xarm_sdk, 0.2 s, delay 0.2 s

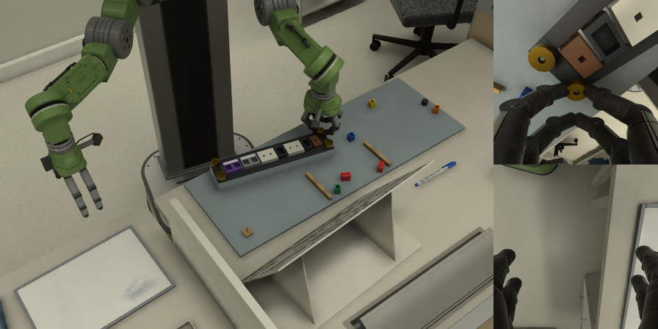R 407 -428 92, 0 0 -100, 97 25 0, 126, tips 18 -74 147, 18 74 147, -18 74 147, -18 -74 147. L 414 224 68, -19 17 -97, -66 -75 0, 11, tips 19 14 147, 18 -13 147, -18 -5 144, -18 4 144. Base. Camera 1370 -361 1129, -63 24 -74, 37 93 -2
right.set_servo_cartesian([406.8, -428.0, 92.1, 179.8, 0.0, 104.7])
right.set_gripper_position(850)
right.move_thumb(18.4, -73.8, 146.7)
right.move_index(18.4, 73.7, 146.7)
right.move_middle(-18.4, 73.7, 146.7)
right.move_ring(-18.4, -73.7, 146.7)
left.set_servo_cartesian([413.6, 223.9, 67.6, -179.8, 14.8, -41.5])
left.set_gripper_position(74)
left.move_thumb(18.6, 13.5, 147.1)
left.move_index(18.4, -13.4, 146.6)
left.move_middle(-18.4, -5.0, 144.1)
left.move_ring(-18.4, 4.4, 144.1)
base.move(0.0, 0.0, 0.0)

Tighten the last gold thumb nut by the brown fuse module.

right.set_servo_cartesian([407.1, -427.9, 92.0, 179.9, 0.0, 104.7])
right.move_index(18.4, 73.6, 146.7)
right.move_middle(-18.4, 73.6, 146.7)
right.move_ring(-18.4, -73.6, 146.7)
left.set_servo_cartesian([416.0, 225.8, 66.3, -179.8, 14.8, -50.7])
left.set_gripper_position(0)
left.move_thumb(18.6, 7.4, 145.2)
left.move_index(18.4, -5.7, 144.6)
left.move_middle(-18.4, -4.8, 144.0)
left.move_ring(-18.4, 4.1, 143.9)
